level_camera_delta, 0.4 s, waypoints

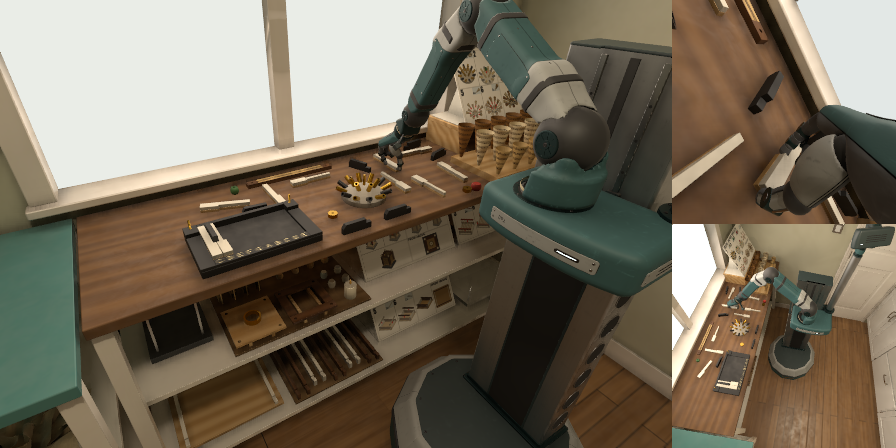R 192 548 1245, 22 96 17, -65 2 76, 31, tips 15 14 124, 15 78 125, 6 44 72. Base. Camera 574, 0 54 84, 100 0 0

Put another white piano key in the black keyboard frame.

R510430470500500500486t500512498i501487498m500500495 B500500500
